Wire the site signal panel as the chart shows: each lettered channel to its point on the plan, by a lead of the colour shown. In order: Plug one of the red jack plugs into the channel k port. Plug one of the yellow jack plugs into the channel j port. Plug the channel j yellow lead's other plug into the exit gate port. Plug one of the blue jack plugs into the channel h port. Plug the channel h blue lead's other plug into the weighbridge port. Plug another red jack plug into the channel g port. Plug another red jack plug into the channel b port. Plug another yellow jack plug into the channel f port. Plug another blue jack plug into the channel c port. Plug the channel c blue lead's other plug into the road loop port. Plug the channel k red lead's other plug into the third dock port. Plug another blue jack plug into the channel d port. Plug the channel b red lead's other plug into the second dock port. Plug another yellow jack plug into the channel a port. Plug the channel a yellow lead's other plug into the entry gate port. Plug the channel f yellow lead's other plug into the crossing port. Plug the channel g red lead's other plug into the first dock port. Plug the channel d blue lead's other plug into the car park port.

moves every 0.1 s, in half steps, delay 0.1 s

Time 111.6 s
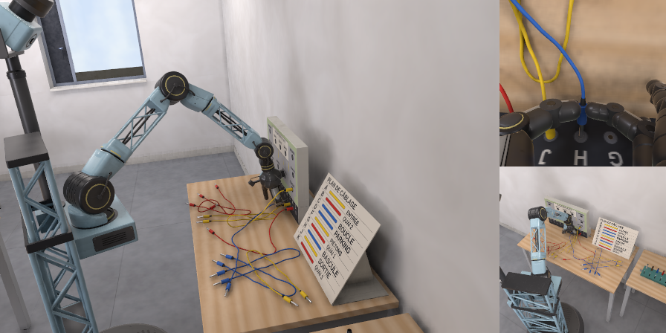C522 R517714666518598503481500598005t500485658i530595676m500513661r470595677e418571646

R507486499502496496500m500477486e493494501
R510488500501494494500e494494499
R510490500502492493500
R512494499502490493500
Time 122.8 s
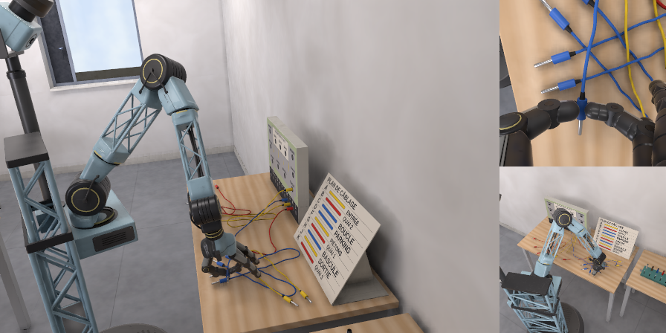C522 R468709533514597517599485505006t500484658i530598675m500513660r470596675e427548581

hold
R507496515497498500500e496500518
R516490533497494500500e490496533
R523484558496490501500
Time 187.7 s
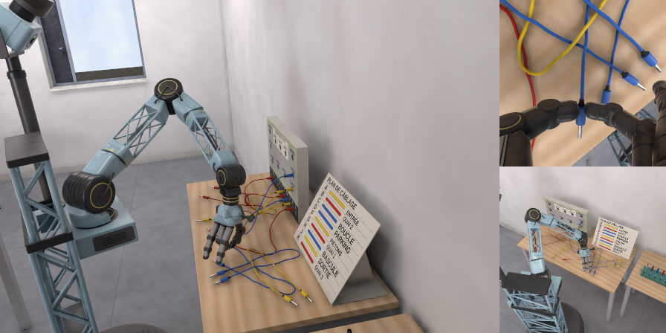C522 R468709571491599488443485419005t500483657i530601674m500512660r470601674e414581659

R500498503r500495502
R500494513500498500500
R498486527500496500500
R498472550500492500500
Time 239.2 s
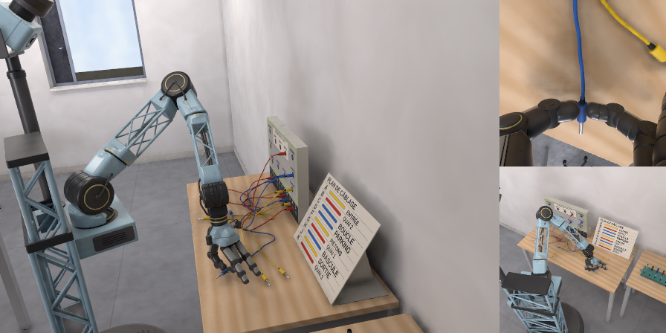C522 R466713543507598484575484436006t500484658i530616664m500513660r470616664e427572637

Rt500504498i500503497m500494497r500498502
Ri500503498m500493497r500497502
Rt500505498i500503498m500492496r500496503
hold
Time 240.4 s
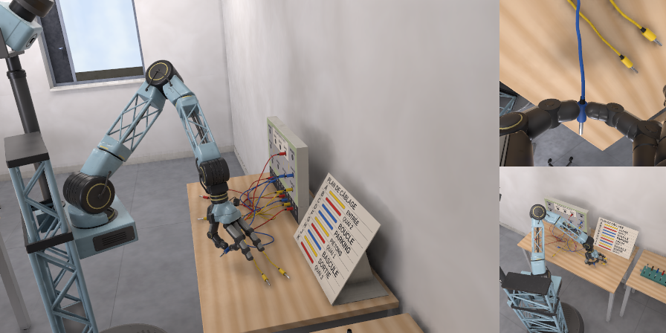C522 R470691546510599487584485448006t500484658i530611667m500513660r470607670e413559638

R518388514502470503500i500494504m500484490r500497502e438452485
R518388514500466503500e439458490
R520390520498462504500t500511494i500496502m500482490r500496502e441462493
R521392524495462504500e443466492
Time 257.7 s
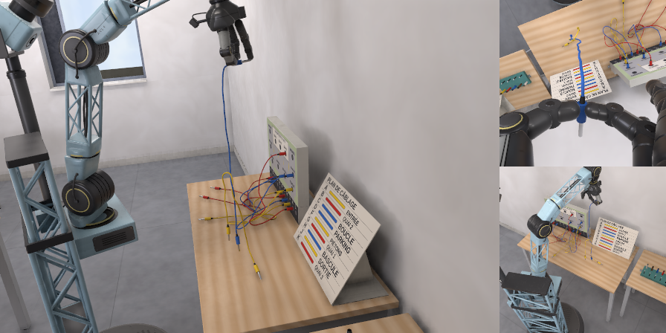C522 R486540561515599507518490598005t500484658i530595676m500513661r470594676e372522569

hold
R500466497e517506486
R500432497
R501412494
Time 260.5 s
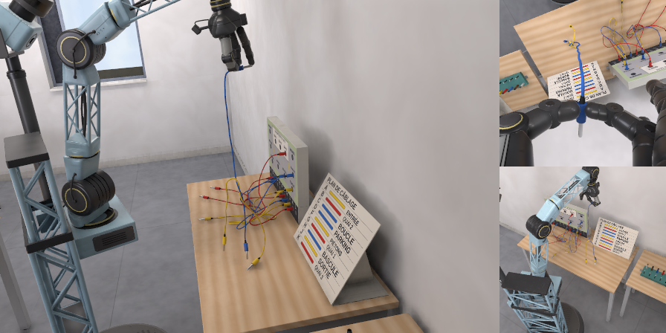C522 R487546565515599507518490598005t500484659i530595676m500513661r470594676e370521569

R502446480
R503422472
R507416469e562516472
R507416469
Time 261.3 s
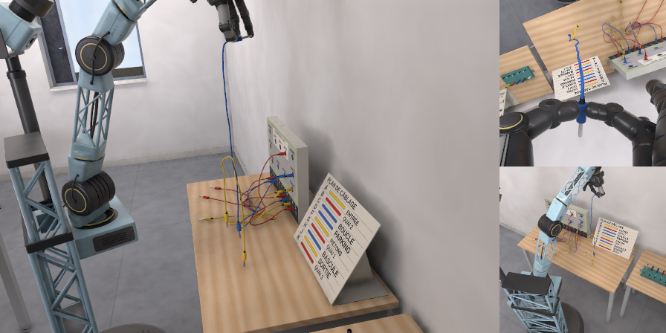C522 R488522557516598508518489598005t500484659i530595676m500513661r470594676e387526562

R494562522
R492584529
R492588532
R493588531
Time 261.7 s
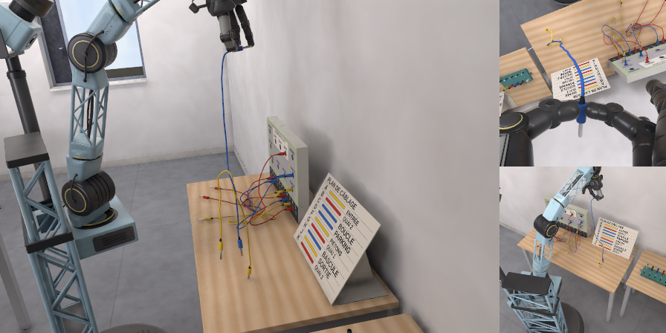C522 R487532560515599507518490598005t500484659i530595676m500513661r470594676e378524565

R494572525
R495538514
R499494498
R504450482
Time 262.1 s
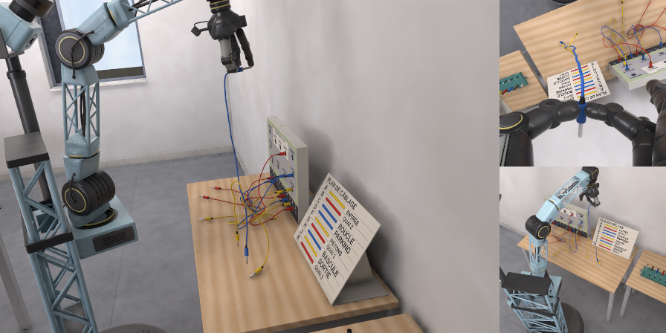C522 R486546565515599507518490598005t500484659i530595676m500512661r470594676e369521568

R503422472
R504414469
R504416469
R505418471
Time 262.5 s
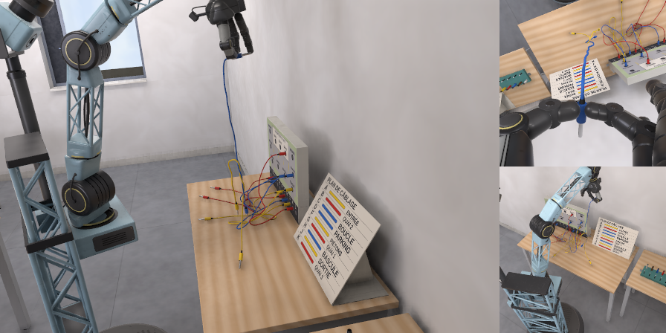C522 R487533561516598507518490598005t500484659i530595676m500513661r470594676e376523566

R504444479
hold
R497518510
R493544526
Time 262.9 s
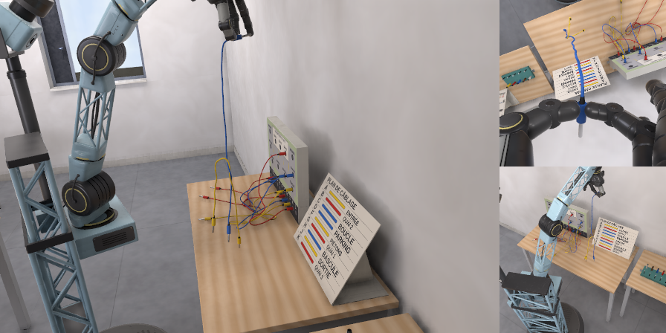C522 R488522556516598508518489598005t500484659i530595676m500512661r470594676e387527562

R494552525
R497544512
R500528500
hold
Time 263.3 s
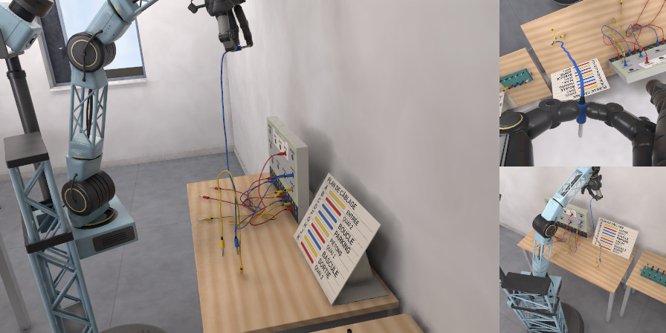C522 R487531560516599507518490598005t500484658i530595676m500512661r470594676e378524565

hold
hold
hold
hold
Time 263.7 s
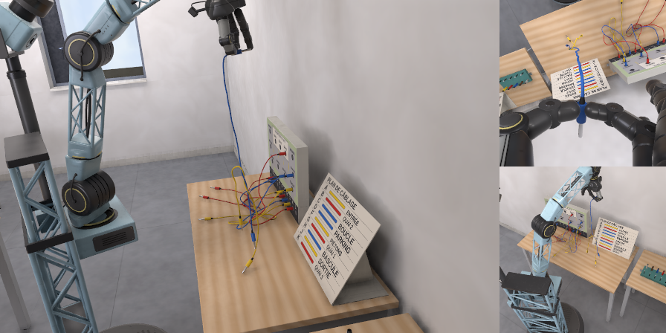C522 R487532560516598507518490598005t500484658i530595676m500512661r470594676e377523565

hold
hold
hold
hold
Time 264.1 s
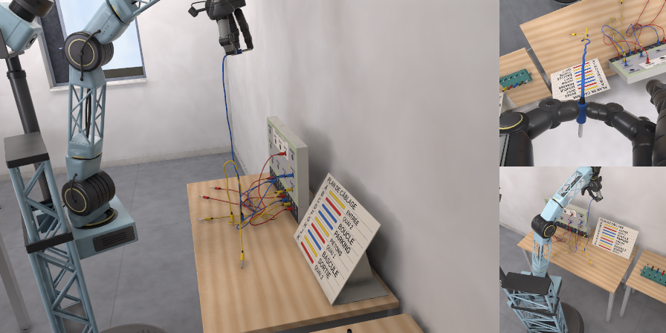C522 R487532560516598507518490598005t500484658i530595676m500512661r470594676e377523565

hold
hold
hold
hold
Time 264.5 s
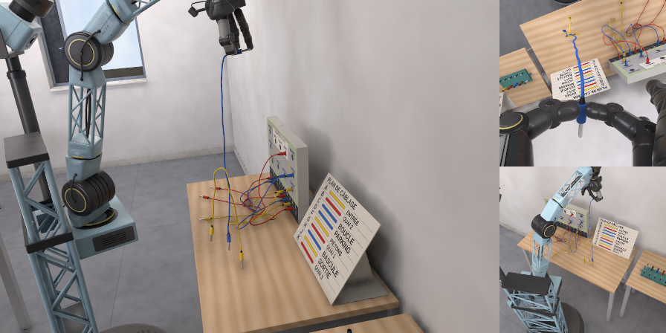C522 R487532560516598507518490598005t500484658i530595676m500512661r470594676e377523565

hold
hold
hold
hold
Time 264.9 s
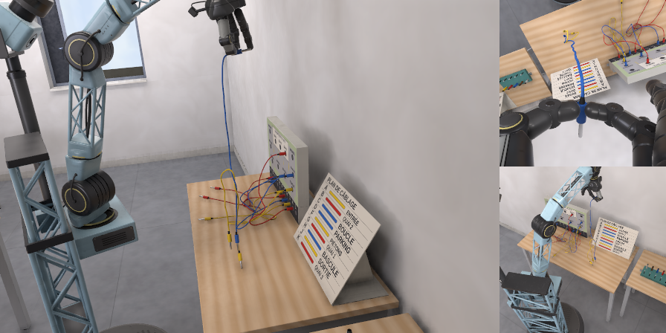C522 R487532560516598507518490598005t500484658i530595676m500512661r470594676e377523565

hold
hold
hold
hold
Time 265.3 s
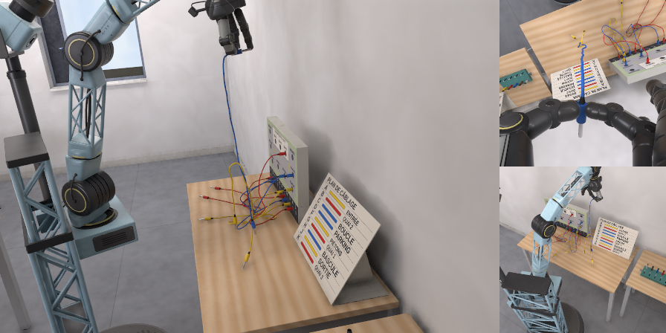C522 R487532560516598507518490598005t500484658i530595676m500512661r470594676e377523565

hold
hold
hold
hold
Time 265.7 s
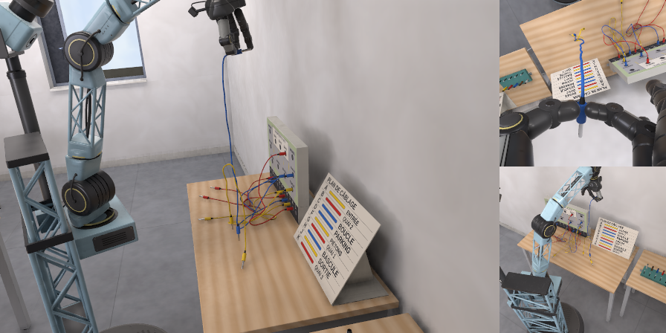C522 R487532560516598507518490598005t500484658i530595676m500512661r470594676e377523565

hold
hold
hold
hold
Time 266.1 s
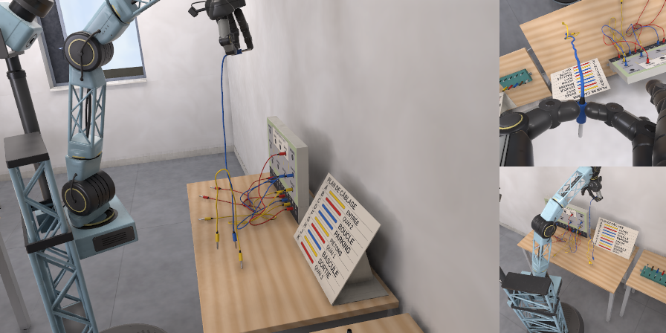C522 R487532560516598507518490598005t500484658i530595676m500512661r470594676e377523565

hold
hold
hold
hold
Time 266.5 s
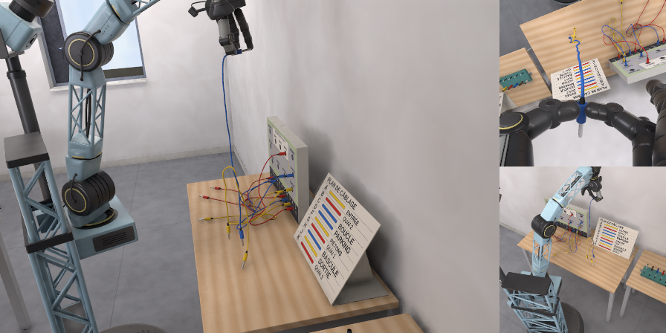C522 R487532560516598507518490598005t500484658i530595676m500512661r470594676e377523565

hold
hold
hold
hold
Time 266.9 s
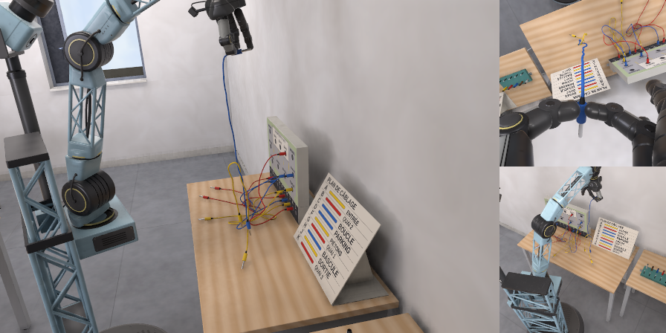C522 R487532560516598507518490598005t500484658i530595676m500512661r470594676e377523565

hold
hold
hold
hold
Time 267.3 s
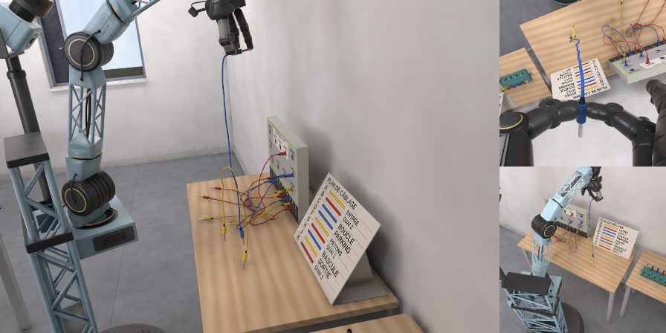C522 R487532560516598507518490598005t500484658i530595676m500512661r470594676e377523565

hold
hold
hold
hold
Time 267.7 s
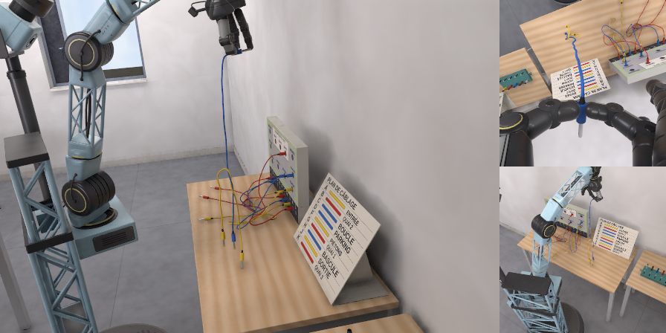C522 R487532560516598507518490598005t500484658i530595676m500512661r470594676e377523565

hold
R498504484
R495510461500498500500
R490516429501494502500
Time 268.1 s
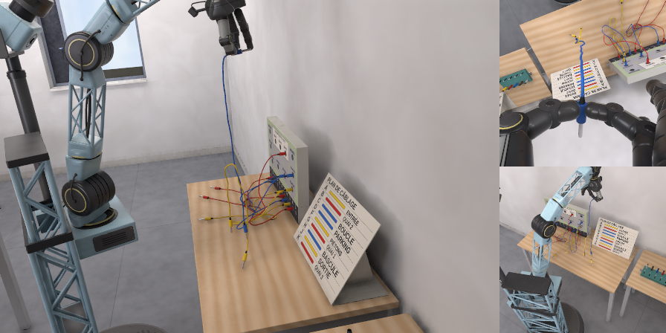C522 R487533559516598507518490598005t500484658i530595676m500512661r470594676e377523565

R487522409501492502500
R487534403500492500500
R488546413500492500500
R492566441500492500500
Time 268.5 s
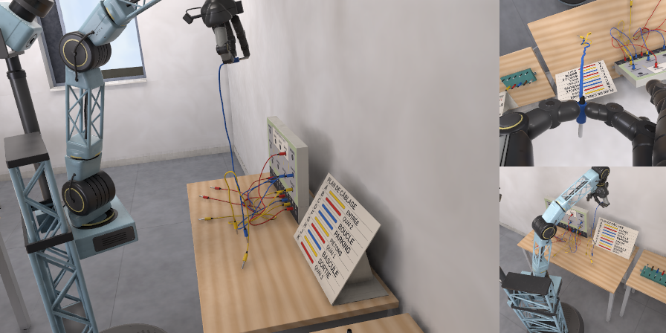C522 R484538543515598509513489599005t500484659i530595676m500512661r470594676e375523562

R497584470498490501500
R497594505497490500500
R492594532497492500500
R482588555499492498500
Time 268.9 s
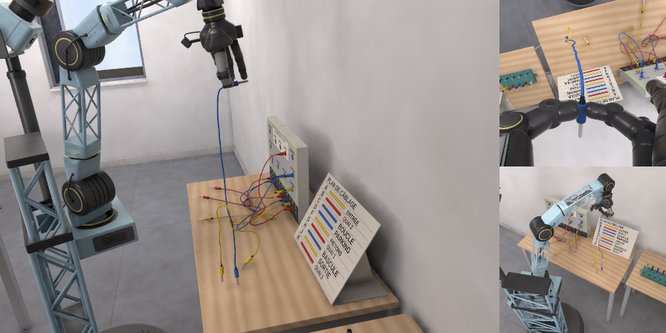C522 R483554535514599510506489599005t500484659i530595676m500512661r470594676e369522563

R477584569500492500500
R476580577500494500500
R482580580500494500500
R484576584500494500500
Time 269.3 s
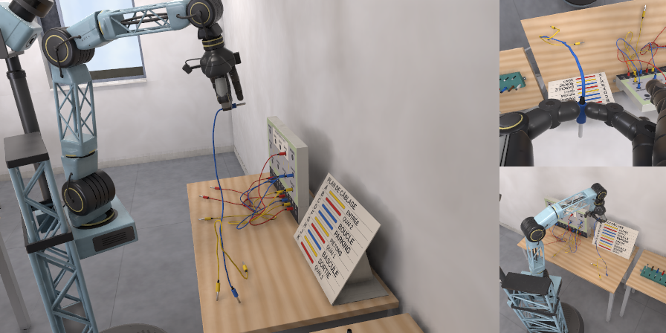C522 R480572548514599510501489599005t500484658i530595676m500512661r470594676e359520570

R484572586500494500500
R482570590500494500500
R483572595
R483570592500496500500
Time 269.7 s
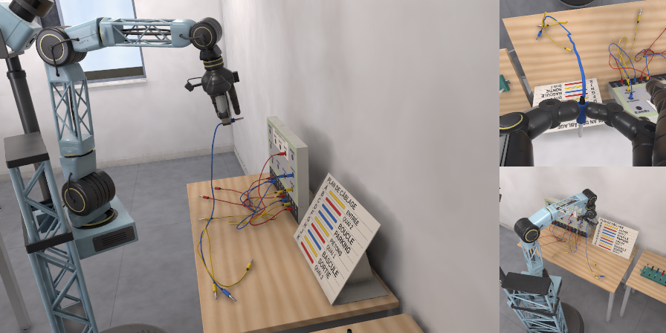C522 R476587566513599510497490599005t500484658i530595676m500512661r470594676e353520574

R482568590502494499500
R481568589502494499500
R481570589502496499500
R485568588500496500500
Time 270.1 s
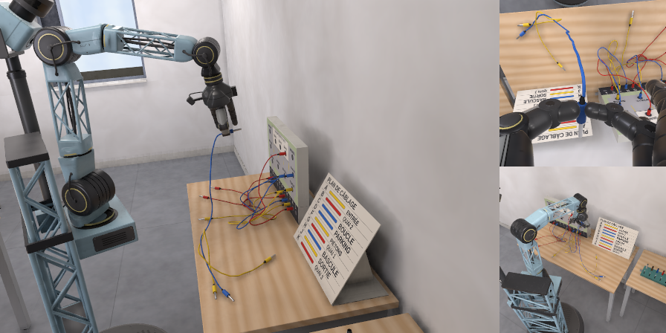C522 R473602585513599511494490599005t500484658i530595676m500512661r470594676e349519577

R491564589501494502500
R494562589
R495562591502496499500
R495562591502494499500
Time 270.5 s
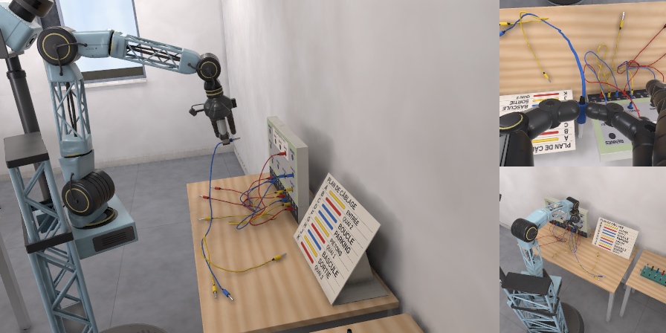C522 R471616603512599511491490599005t500484658i530595676m500512661r470594676e352520577

R496560592502494499500
R500564594
R503564594502496499500e563506493
R508560598502494499500e576510494
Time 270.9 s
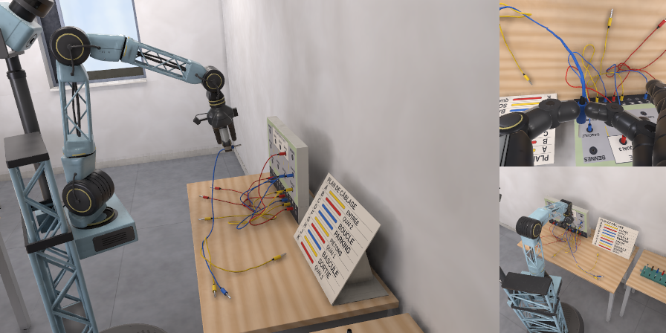C522 R471629622512599511488490599005t500484658i530595676m500512661r470594676e361520577

R513558604502494499500
R512560610
R510558604502496499500
R509558599502494499500
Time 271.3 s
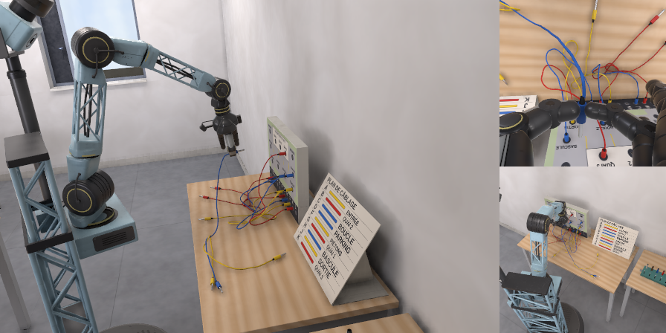C522 R473641643512599511485490598005t500484659i530595676m500512661r470594676e378523577

R512562600
R511568595506498498500
R515572590509498498500
R519580579512498496500
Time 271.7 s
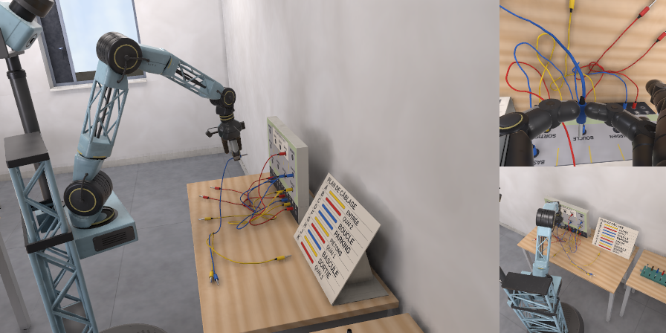C522 R475654663512599513482490598005t500484659i530595676m500512660r470594676e396529583

R526586576515500496500
R530586571515502496500
R536582568515502496500
R534580572515500496500
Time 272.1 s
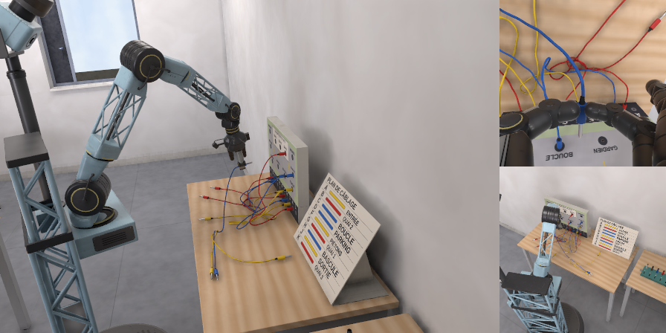C522 R480671679513597520482482597005t500484659i530595676m500512660r470594676e411538591

R532578574516500495500
R534578570515502496500
R541578565515502496500
R550580560512502496500
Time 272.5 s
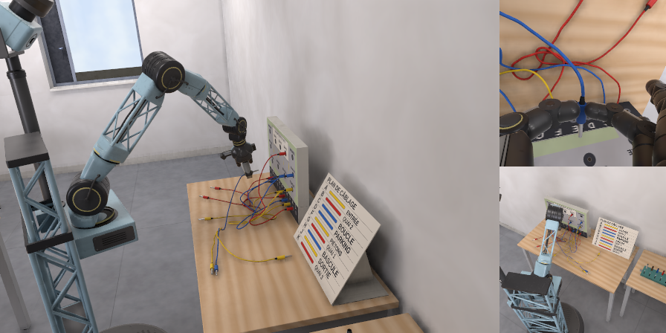C522 R486687694515594529482473595005t500484659i530595676m500512660r470594676e425550600

R555580554512502496500
R552578550510500497500
R549574540509500498500
R548558529506502498500
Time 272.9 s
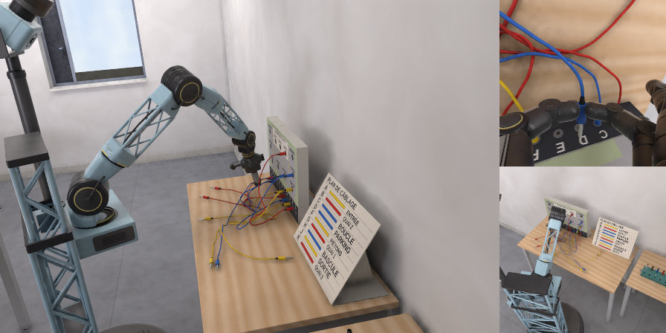C522 R496704706516592536483467593005t500484659i530595676m500512660r470594676e437565608

R545540518
R537520509
R528508503
R516502500
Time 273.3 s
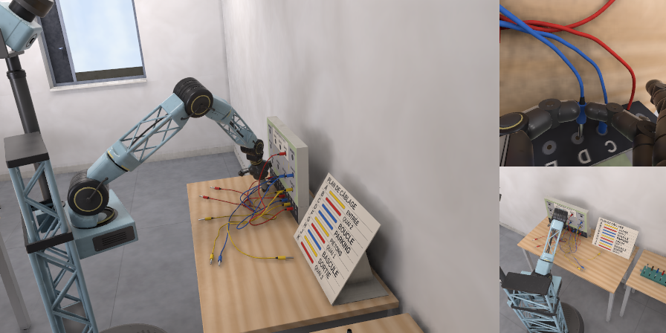C522 R505713711516591538483465592005t500484659i530595676m500512660r470594676e444575611

R504500499502500499500
hold
hold
hold
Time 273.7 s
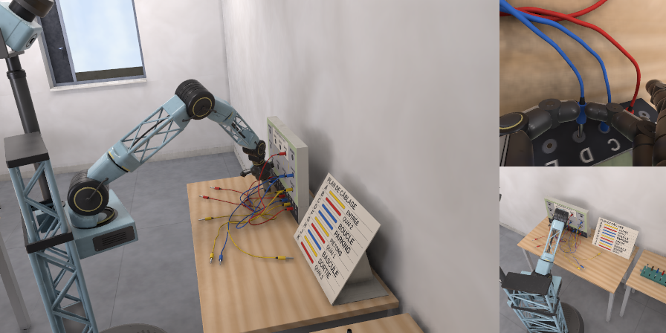C522 R507713711517591539483464592005t500484659i530595676m500512660r470594676e445576611

R503504500
R504508499
R504508499500498497500
R507506499
